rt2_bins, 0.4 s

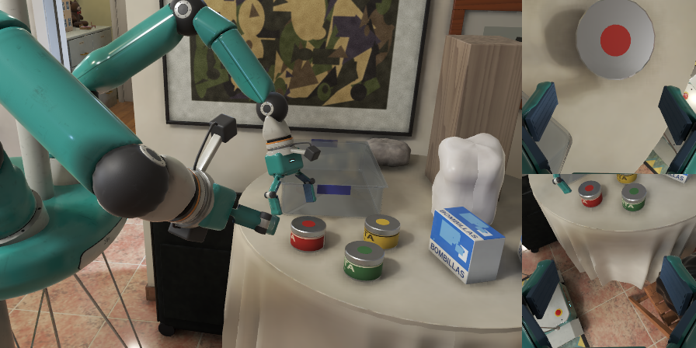R 537 -301 260, 35 79 -51, 90 -44 -7, 96. L 600 114 69, 27 -25 -93, -68 -73 0, 96. Camera 629 -918 573, -10 92 -38, 99 11 2

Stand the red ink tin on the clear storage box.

0 128 128 128 128 128 128 0 150 104 125 121 121 121 0
